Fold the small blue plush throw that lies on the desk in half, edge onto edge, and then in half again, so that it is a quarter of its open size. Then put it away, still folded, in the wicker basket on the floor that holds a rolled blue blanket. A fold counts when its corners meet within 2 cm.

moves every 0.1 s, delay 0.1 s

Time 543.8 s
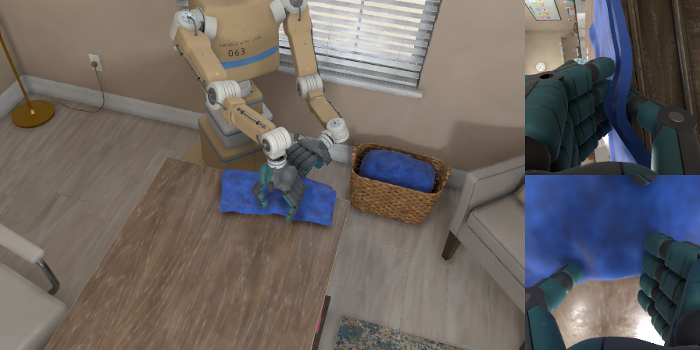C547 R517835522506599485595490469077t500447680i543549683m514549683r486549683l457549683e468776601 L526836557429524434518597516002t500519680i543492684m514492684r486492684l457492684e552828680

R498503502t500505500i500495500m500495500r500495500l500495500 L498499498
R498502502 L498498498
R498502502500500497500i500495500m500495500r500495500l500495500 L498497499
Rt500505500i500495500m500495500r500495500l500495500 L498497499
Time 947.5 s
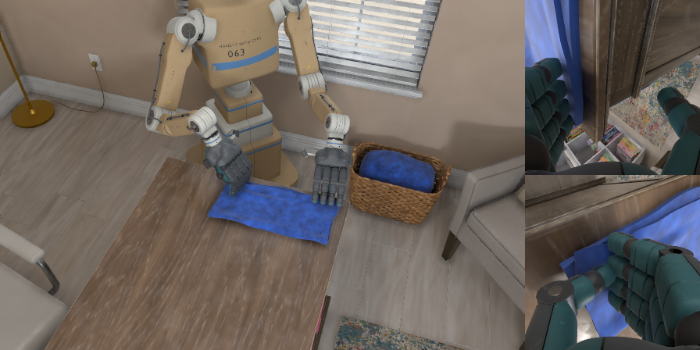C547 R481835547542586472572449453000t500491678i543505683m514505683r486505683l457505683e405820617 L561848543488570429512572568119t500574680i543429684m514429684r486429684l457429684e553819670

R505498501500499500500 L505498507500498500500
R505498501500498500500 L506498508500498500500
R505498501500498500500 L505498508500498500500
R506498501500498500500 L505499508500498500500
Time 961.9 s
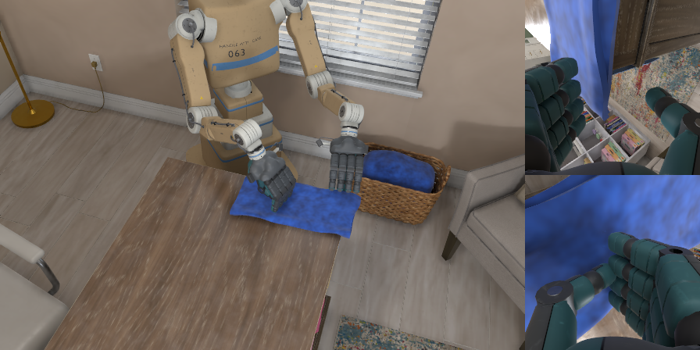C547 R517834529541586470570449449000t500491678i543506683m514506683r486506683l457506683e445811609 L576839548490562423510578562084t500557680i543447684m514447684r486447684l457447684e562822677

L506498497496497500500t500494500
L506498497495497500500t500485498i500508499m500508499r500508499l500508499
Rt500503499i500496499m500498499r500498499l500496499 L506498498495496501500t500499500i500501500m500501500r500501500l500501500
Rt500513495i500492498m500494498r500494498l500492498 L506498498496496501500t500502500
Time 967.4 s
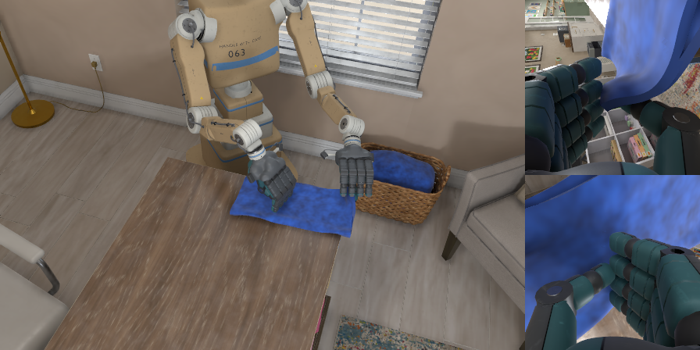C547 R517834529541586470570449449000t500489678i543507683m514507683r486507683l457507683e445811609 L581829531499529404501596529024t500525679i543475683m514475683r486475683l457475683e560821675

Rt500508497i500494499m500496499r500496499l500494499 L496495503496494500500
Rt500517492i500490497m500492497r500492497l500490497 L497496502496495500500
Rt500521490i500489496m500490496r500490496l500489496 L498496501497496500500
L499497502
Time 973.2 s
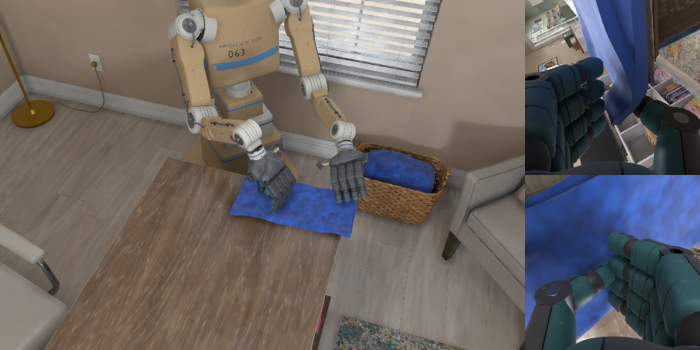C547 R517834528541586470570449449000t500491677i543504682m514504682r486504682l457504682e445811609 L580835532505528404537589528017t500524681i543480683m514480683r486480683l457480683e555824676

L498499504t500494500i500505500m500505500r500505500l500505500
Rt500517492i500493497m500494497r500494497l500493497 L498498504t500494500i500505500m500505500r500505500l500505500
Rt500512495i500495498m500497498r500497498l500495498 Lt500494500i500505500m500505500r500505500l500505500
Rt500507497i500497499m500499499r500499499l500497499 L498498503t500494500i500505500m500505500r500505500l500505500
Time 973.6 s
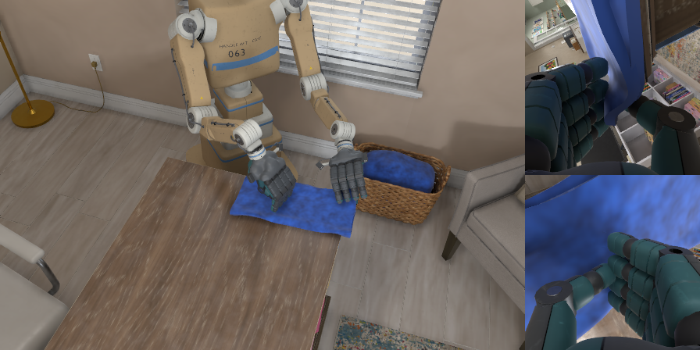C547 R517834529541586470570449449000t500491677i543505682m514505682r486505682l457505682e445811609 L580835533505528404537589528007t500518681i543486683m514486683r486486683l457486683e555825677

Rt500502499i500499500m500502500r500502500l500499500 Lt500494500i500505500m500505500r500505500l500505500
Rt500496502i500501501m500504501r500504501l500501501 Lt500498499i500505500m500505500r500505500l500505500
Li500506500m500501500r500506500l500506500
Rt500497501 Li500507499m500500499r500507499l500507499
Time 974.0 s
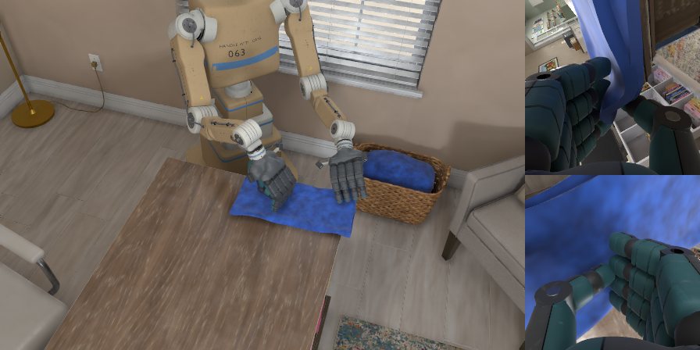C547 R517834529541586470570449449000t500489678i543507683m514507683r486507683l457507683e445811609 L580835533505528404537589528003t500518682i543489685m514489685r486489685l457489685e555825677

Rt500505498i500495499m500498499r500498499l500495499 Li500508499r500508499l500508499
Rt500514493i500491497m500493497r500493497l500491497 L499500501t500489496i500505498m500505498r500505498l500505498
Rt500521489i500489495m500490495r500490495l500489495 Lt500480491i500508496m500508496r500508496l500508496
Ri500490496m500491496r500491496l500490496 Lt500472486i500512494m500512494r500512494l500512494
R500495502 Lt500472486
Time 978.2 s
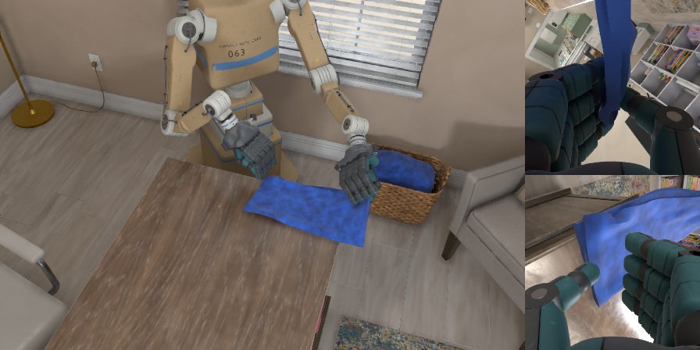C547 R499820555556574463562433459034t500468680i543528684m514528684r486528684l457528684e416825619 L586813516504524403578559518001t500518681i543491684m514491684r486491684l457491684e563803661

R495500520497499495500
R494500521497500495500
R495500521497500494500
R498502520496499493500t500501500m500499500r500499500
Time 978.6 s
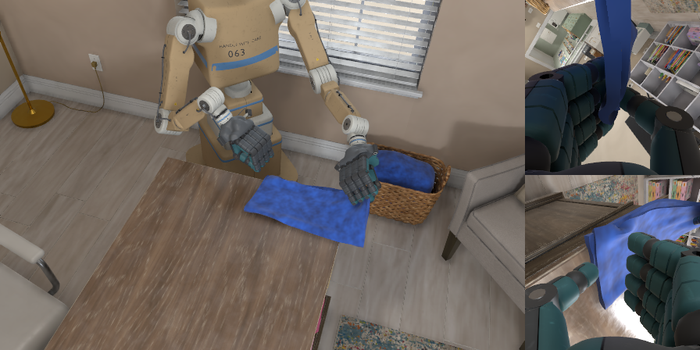C547 R497821563561568459556426463035t500468680i543529684m514529684r486529684l457529684e408830627 L586813516504524403578559518001t500518681i543491684m514491684r486491684l457491684e563803661

R501504520495499493500
R506507518495499492500
R510509515495500492500
R513511512495500492500
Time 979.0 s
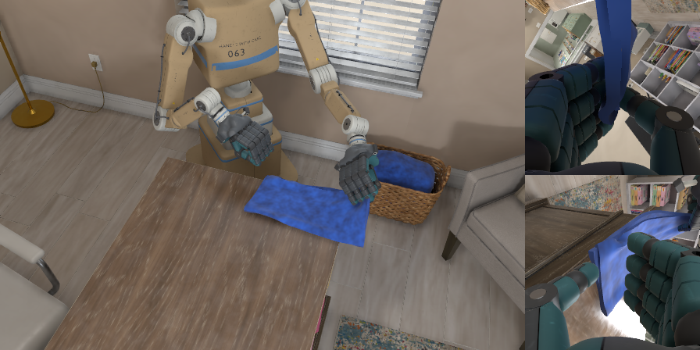C547 R499824570569557455548418469034t500468680i543528684m514528684r486528684l457528684e407839642 L586813516504524403578559518001t500518681i543491684m514491684r486491684l457491684e563803661

R514511511495500492500
R511513510495500492500
R509515509496500494500
R506517506497500496500
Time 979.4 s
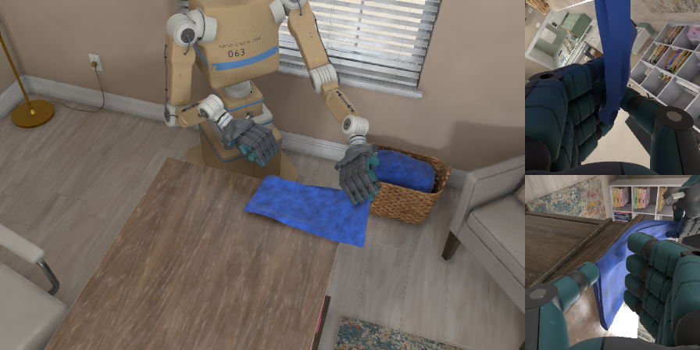C547 R504830574574546451538411475034t500469680i543528684m514528684r486528684l457528684e414847660 L586813516504524403578559518001t500518681i543491684m514491684r486491684l457491684e563803661

R504518503
R502518502
R501515502
R500508502
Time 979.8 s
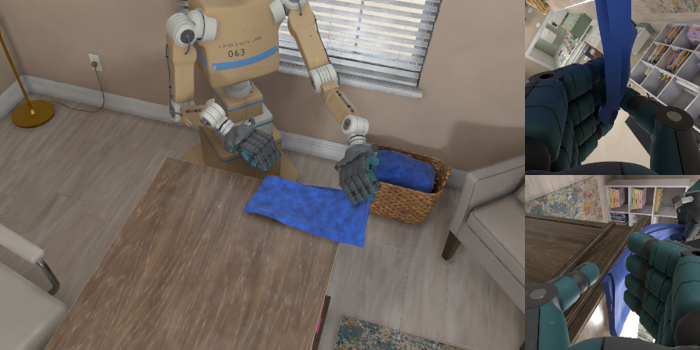C547 R506838575575544451537410476034t500469680i543528684m514528684r486528684l457528684e416849668 L586813516504525403578559518001t500518681i543491684m514491684r486491684l457491684e562803661

hold
hold
hold
R503499497t500494500i500505500m500505500r500505500l500505500
R506499494500502499500t500493500i500507500m500507500r500507500l500507500
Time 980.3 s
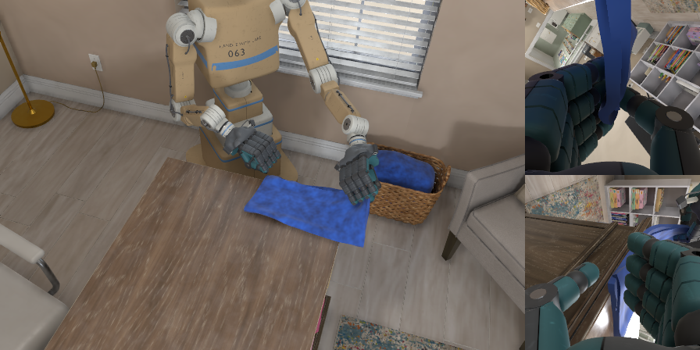C547 R506839574575544451537410476035t500468680i543529684m514529684r486529684l457529684e417849668 L586813516504524403578559518001t500518681i543491684m514491684r486491684l457491684e562803661

R507498493500503499500
R507498493500503500500
R507499493
R506499493499502500500
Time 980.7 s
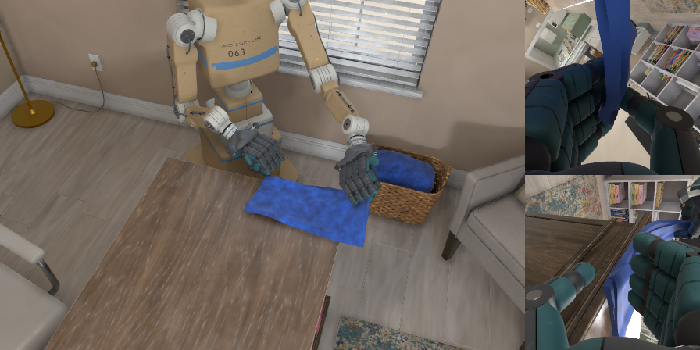C547 R509839570574543448535410475047t500462680i543535684m514535684r486535684l457535684e421849667 L586813516504524403578559518001t500518681i543491684m514491684r486491684l457491684e562803661

R506498493499503500500
R506498493500503500500
R506498493500502500500
R505497492500502500500
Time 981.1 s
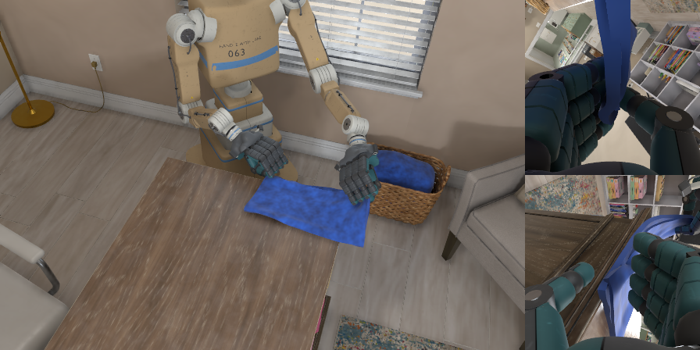C547 R512839567572543445534410474048t500462680i543535684m514535684r486535684l457535684e426848665 L586813516504524403578559518001t500518681i543491684m514491684r486491684l457491684e562803661

R504497492
R503496492
R502494495
R500493499
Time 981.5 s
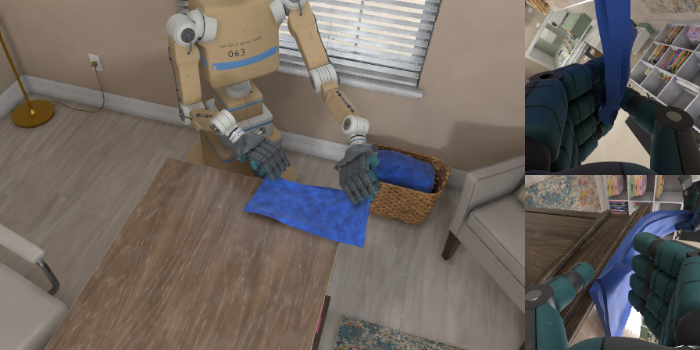C547 R513838563571543445534410473048t500462680i543535684m514535684r486535684l457535684e426848661 L586814516504525403578559518001t500518681i543491684m514491684r486491684l457491684e562803661

R500492502
R500492502
R500492501
R500492500
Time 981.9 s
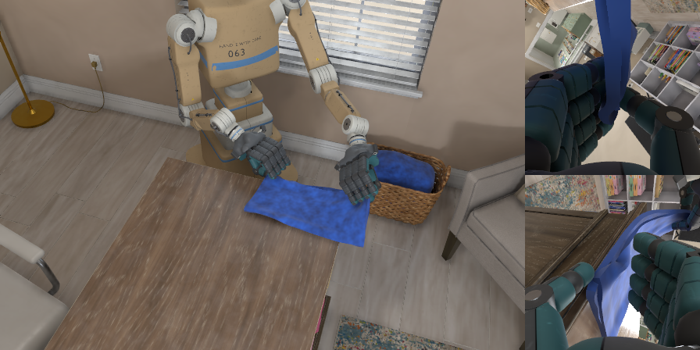C547 R513835563571543445534410473048t500462680i543535684m514535684r486535684l457535684e426847660 L586813516504524403578559518001t500518681i543491684m514491684r486491684l457491684e562803661

R500492501
R500492501
R500494501
hold
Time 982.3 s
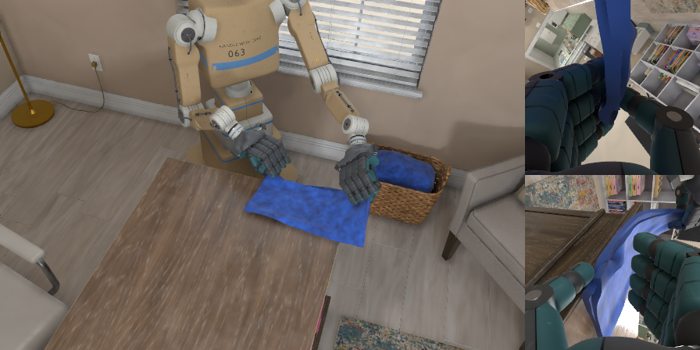C547 R513833563571543445534410473048t500462680i543535684m514535684r486535684l457535684e426847658 L586813516504524403578559518001t500518681i543491684m514491684r486491684l457491684e562803661

hold
R499501508
R499502514500500501500
R502496513501500503500
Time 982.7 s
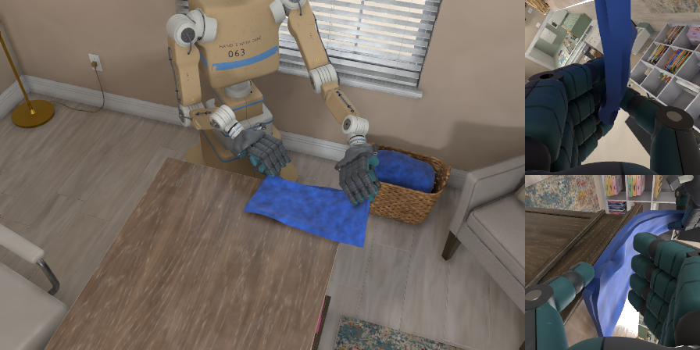C547 R513834566571544445534410473048t500462680i543535684m514535684r486535684l457535684e428848662 L586813516504524403578559518001t500518681i543491684m514491684r486491684l457491684e562803661

R505489508503499505500
R507485503504499505500
R507483500504499506500 L499498502
R507481500505499506500
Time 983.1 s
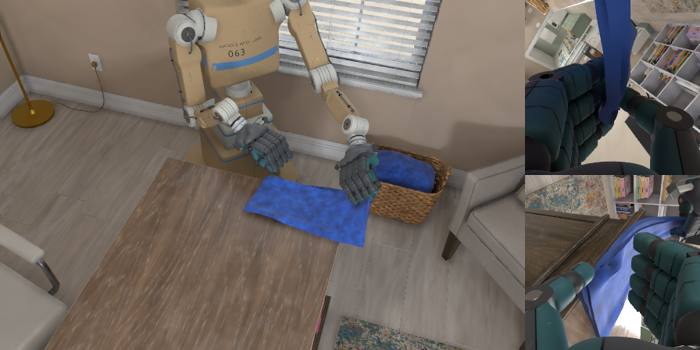C547 R515829567568551448541414469048t500462680i543535684m514535684r486535684l457535684e434846655 L586814516504525403578559518001t500518681i543491684m514491684r486491684l457491684e562803661

R507481500505499506500
R507482500504498505500
R506484500503498505500
R504490501
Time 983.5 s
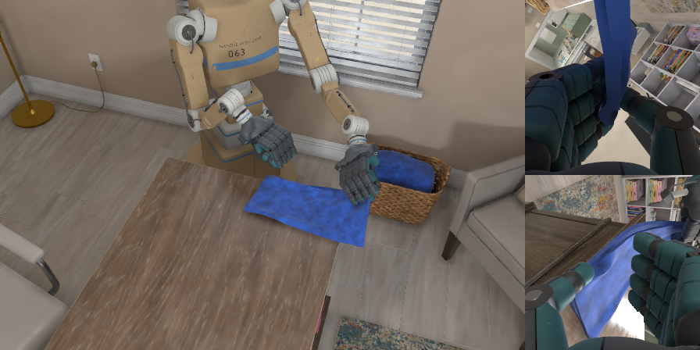C547 R518822567565560453549420465048t500462680i543535684m514535684r486535684l457535684e439840643 L586814516504524403578559518001t500518681i543491684m514491684r486491684l457491684e562803661

R502496501501500501500
R500498501
hold
Rt500501500i500498500m500498500r500498500l500498500
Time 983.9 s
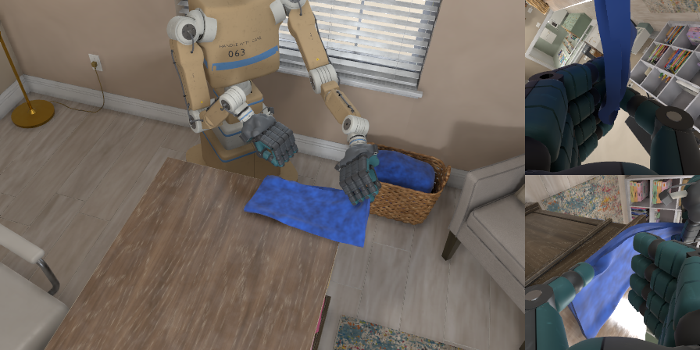C547 R518821567564561453549421464048t500462680i543535684m514535684r486535684l457535684e440840642 L586814516504524403578559518001t500518681i543491684m514491684r486491684l457491684e562803661

R502499497501499502500t500507500i500492500m500492500r500492500l500492500
R504500492502499503500t500512500i500487500m500487500r500487500l500487500
R506499489502498504500t500512500i500487500m500487500r500487500l500487500
R505499489503498505500t500512500i500487500m500487500r500487500l500487500
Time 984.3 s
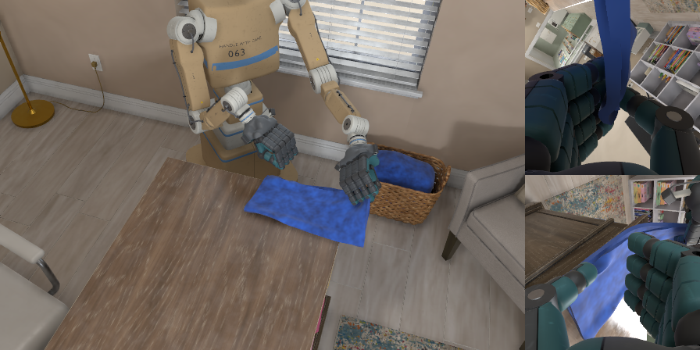C547 R520822563562565456553424463029t500470680i543524684m514524684r486524684l457524684e441837636 L586814516504525403578559518001t500518681i543491684m514491684r486491684l457491684e562803661

R505498489503498504500t500511500i500494500m500494500r500494500l500494500
R505498489502498504500t500505500i500495500m500495500r500495500l500495500
R505498489502498504500t500505500
R505498489503498505500t500502499i500497499m500497499r500497499l500497499
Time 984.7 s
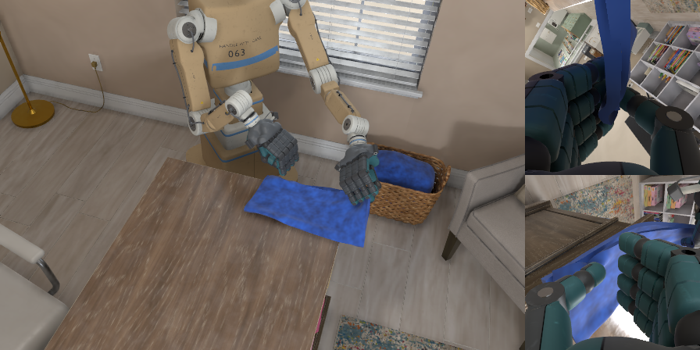C547 R522822558559571461559429462014t500478680i543517684m514517684r486517684l457517684e442831628 L586814516504524403578559518001t500518681i543491684m514491684r486491684l457491684e562803661

R505499489503498505500t500501500i500499500m500499500r500499500l500499500
R505499489502498504500t500502499i500499499m500499499r500499499l500499499
R505499489502499504500t500505498i500498499m500498499r500498499l500498499
R505498489502499504500t500509497i500496499m500496499r500496499l500496499
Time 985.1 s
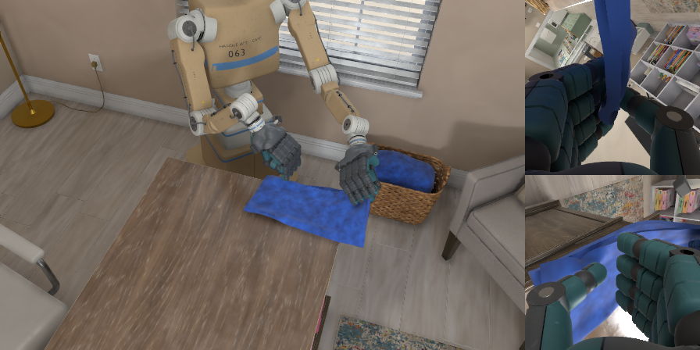C547 R524823552555576466565435460010t500480680i543515683m514515683r486515683l457515683e445825621 L586814516504524403578559518001t500518681i543491684m514491684r486491684l457491684e562803661

R505498490502498504500i500497499m500497499r500497499l500497499
R505498490502498504500t500505498
R503498493502499503500t500496502i500503501m500503501r500503501l500503501
hold
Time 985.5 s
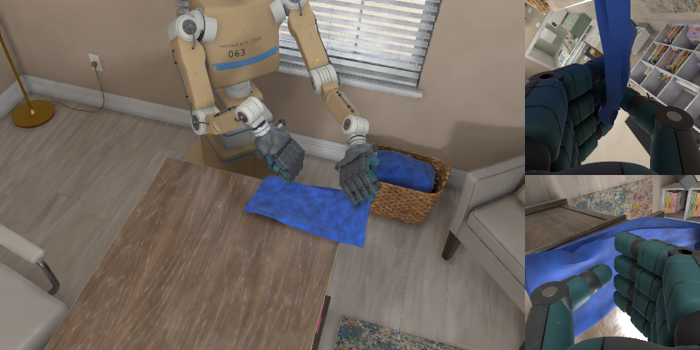C547 R526823548551581470570441460001t500486678i543513682m514513682r486513682l457513682e448819616 L586814516504525403578559518001t500518681i543491684m514491684r486491684l457491684e562803661

hold
hold
hold
R497503500501500502500
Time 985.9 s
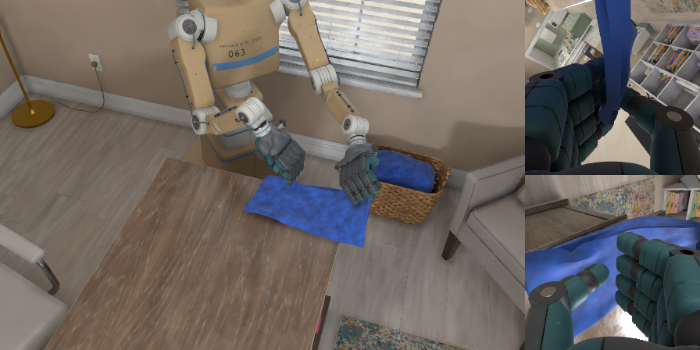C547 R526823548551581470570441460008t500481680i543516683m514516683r486516683l457516683e448819616 L586814516504525403578559518001t500518681i543491684m514491684r486491684l457491684e562803661

R493508498502500503500
R491509496502500504500
R491509497502500504500
R495507499
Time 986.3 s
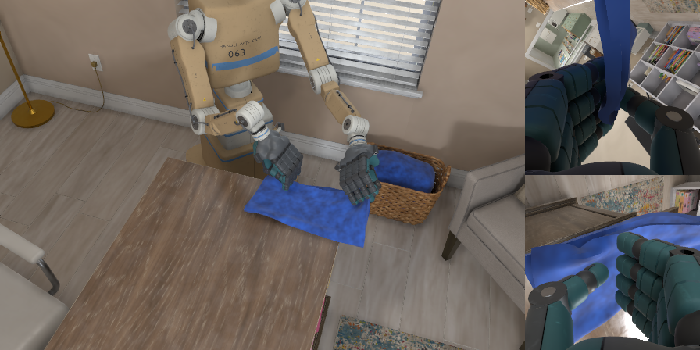C547 R523828546547584473573446458009t500481680i543516683m514516683r486516683l457516683e447818615 L586814516504525403578559518001t500518681i543491684m514491684r486491684l457491684e562803661

R498507501
R500506502
R500506502
R500506501
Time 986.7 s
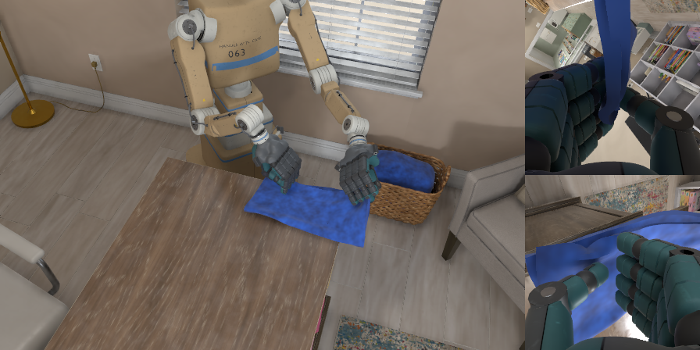C547 R522831546546584473573447458009t500481680i543516683m514516683r486516683l457516683e447820616 L586814516504524403578559518001t500518681i543491684m514491684r486491684l457491684e562803661

R500505502
R500502505
R500500507
R500499508
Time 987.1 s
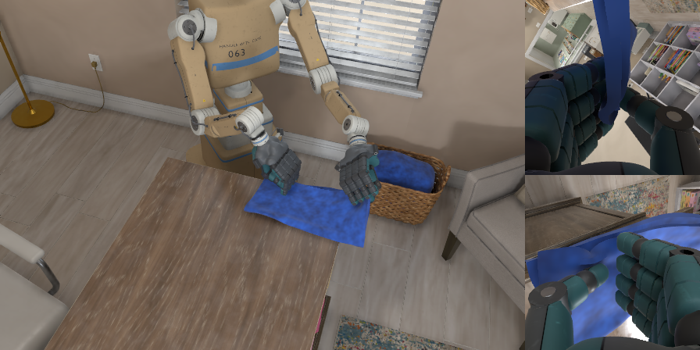C547 R523833547546584473573446458009t500481680i543516683m514516683r486516683l457516683e447822618 L586814516504524403578559518001t500518681i543491684m514491684r486491684l457491684e562803661

R499499508
R499499508t500499501
R499499508
R500498508
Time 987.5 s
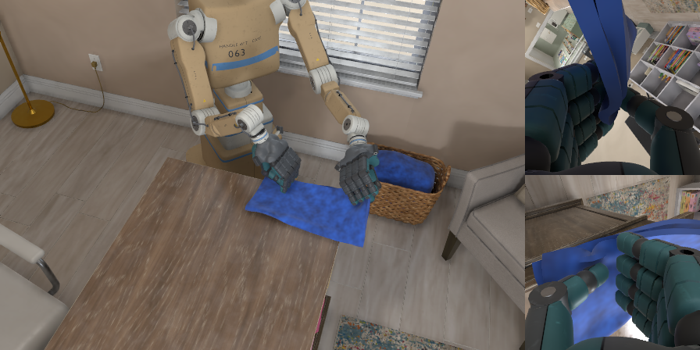C547 R522833550546584473573446458009t500481680i543516683m514516683r486516683l457516683e447823620 L586814516504524403578559518001t500518681i543491684m514491684r486491684l457491684e562803661

R500498508
hold
hold
hold
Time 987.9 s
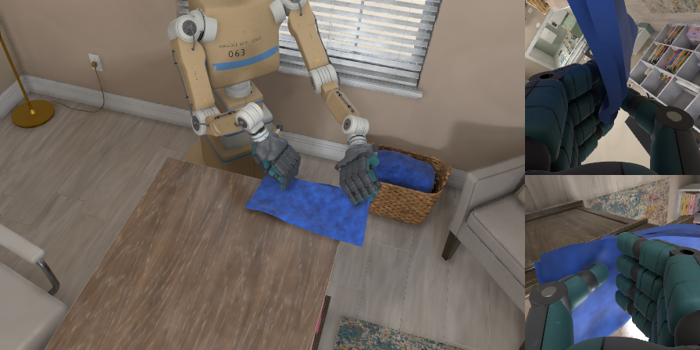C547 R522833552546584473573446458009t500481680i543516683m514516683r486516683l457516683e447824621 L586814516504525403578559518001t500518681i543491684m514491684r486491684l457491684e562803661

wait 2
R498499499
R498499496
R498498494t500498501
R498498494
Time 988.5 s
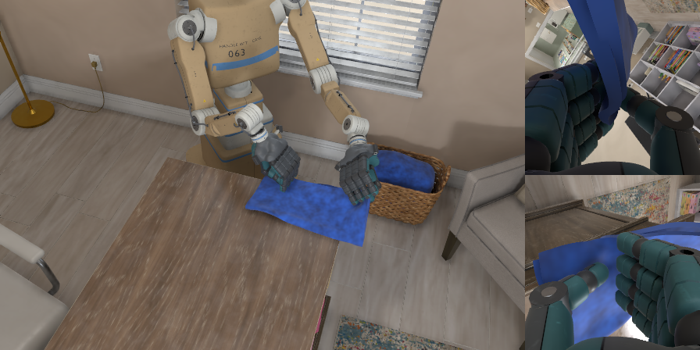C547 R522833550546585473573447458009t500481680i543516683m514516683r486516683l457516683e446823620 L586814516504524403578559518001t500518681i543491684m514491684r486491684l457491684e563803661

R497498495
R497498495
R498498494
R498498494
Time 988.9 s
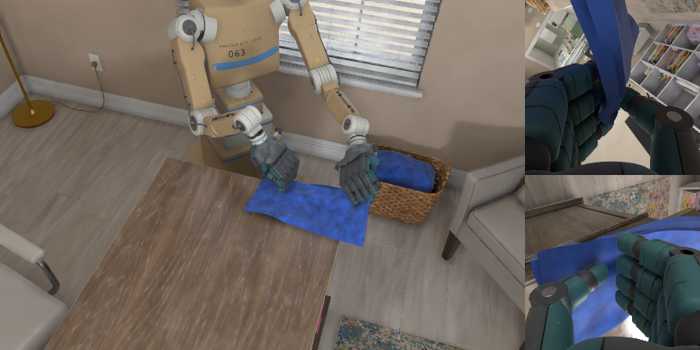C547 R521833547546585473573447458009t500481681i543516683m514516683r486516683l457516683e445822618 L586813516504524403578559518001t500518681i543491684m514491684r486491684l457491684e563803661

R498498495t500499500
R498499495
hold
R499498500
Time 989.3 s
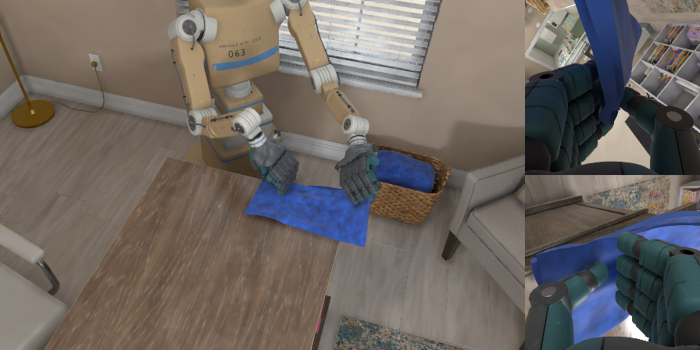C547 R520833545546585474573447458009t500481680i543516683m514516683r486516683l457516683e444821616 L586813516504524403578559518001t500518681i543491684m514491684r486491684l457491684e563803661

hold
hold
R502499500 L499494502500501498500
R505499499 L499491502500501496500
R506498499 L499490501500501495500
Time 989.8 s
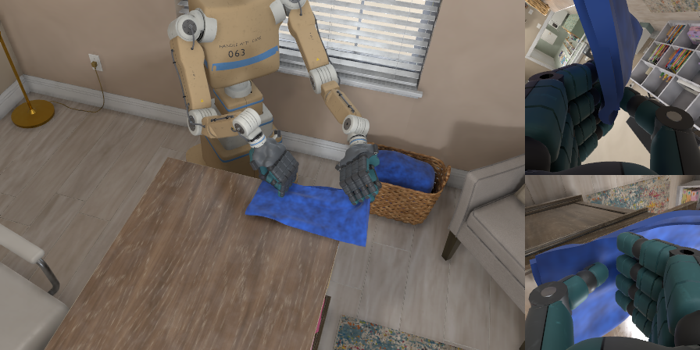C547 R521833544546584473573447458009t500481681i543516683m514516683r486516683l457516683e445820616 L586812516504524403580557517001t500518681i543491684m514491684r486491684l457491684e563803661

R506498499500501500500t500499500 L499491501500501496500
R505498498 L500490501499501496500
R505498498 L500490501500501495500
R505499499499501500500 L500490501500501495500
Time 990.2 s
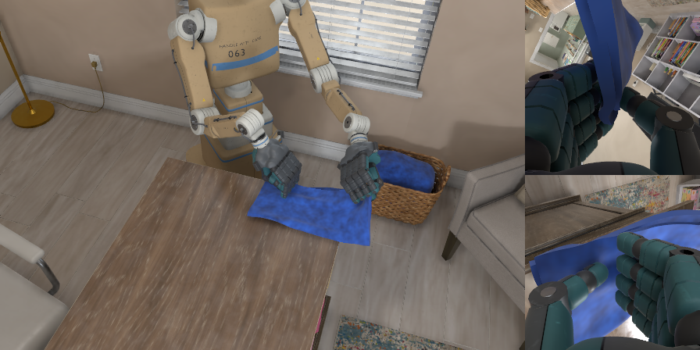C547 R523833543546585473573447457009t500480680i543516683m514516683r486516683l457516683e447819615 L587809515504524403584552516001t500518681i543491684m514491684r486491684l457491684e563801660

R506499499 L499489502500501496500
R506498499 L500491502500500496500
R506498499 L500490501500500495500
R505499498 L499491501500501495500
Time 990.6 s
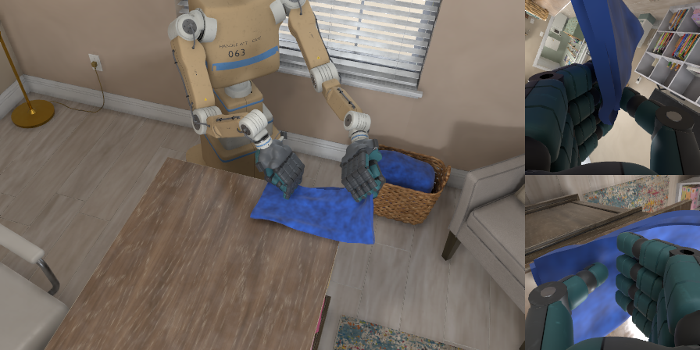C547 R526833542546585472573447457009t500480680i543516683m514516683r486516683l457516683e449818615 L587806514505524403588546515001t500518681i543491684m514491684r486491684l457491684e563800659

R505498498500501500500 L499490501500501496500
R505498499 L500490501499501496500
R505499499 L500490501499501495500
R505499498 L499491502500501496500
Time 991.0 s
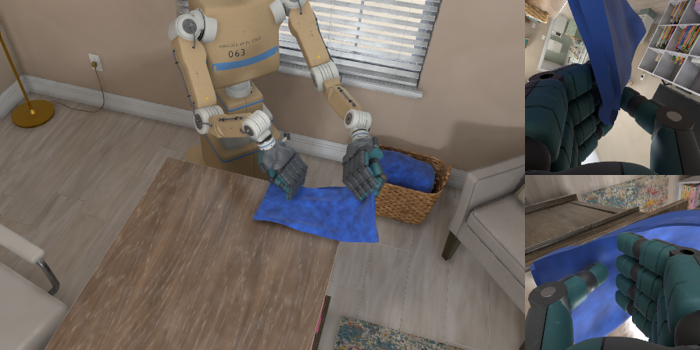C547 R528834541545585472572447456009t500480680i543516683m514516683r486516683l457516683e451817615 L588803513505523403591540514001t500518681i543491684m514491684r486491684l457491684e564798659

R505498498 L498490502500501496500
R503498500500501500500 L499493502
L499496503500500499500
hold
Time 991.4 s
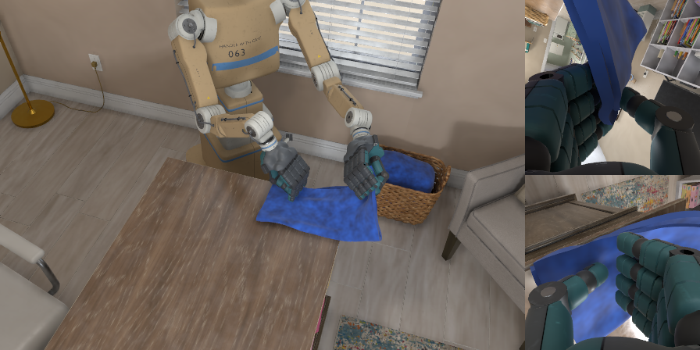C547 R529833540545585472572447455009t500480680i543516683m514516683r486516683l457516683e453816615 L588801513505523403592536513001t500518681i543491684m514491684r486491684l457491684e564797658

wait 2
Rt500500501
Rt500500501 L496496503500501498500
Rt500500501 L492491502499502494500
Rt500499500 L488488501499503492500
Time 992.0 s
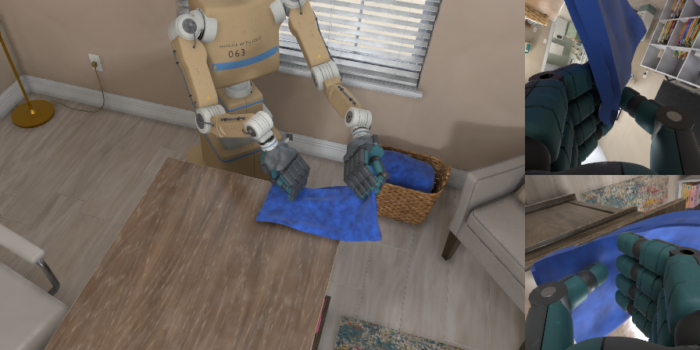C547 R529833540545585472572447455009t500481681i543516683m514516683r486516683l457516683e452816615 L587800513505522403593534512001t500518681i543491684m514491684r486491684l457491684e563797658

R500499501t500499500 L487488501500504491500
L488487502500504491500
L488487502499504491500
Rt500499500 L488488502499504491500
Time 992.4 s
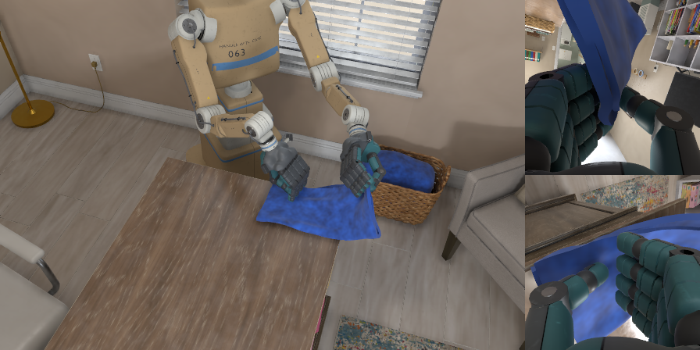C547 R529834540545585472572447455009t500481681i543516683m514516683r486516683l457516683e452816615 L582796513502521402597521507001t500518681i543491684m514491684r486491684l457491684e562797658

L487489502499504491500
L487489502499504491500
L487489502499505492500
Rt500499500 L487489503499505492500
